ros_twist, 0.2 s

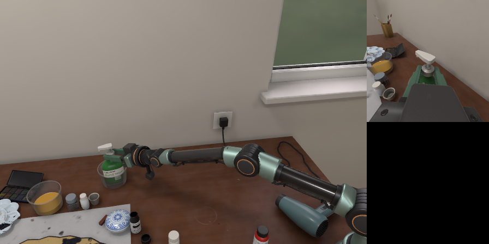R 796 59 132, 94 7 -33, 7 -100 0, 30. Camera 104 546 769, 51 -68 -53, -80 -60 -1

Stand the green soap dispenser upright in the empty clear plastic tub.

twist: {linear: {x: 0.001, y: 0.001, z: -0.027}, angular: {x: -0.01, y: 0.01, z: -0.01}}
gripper: {position: 0.056}
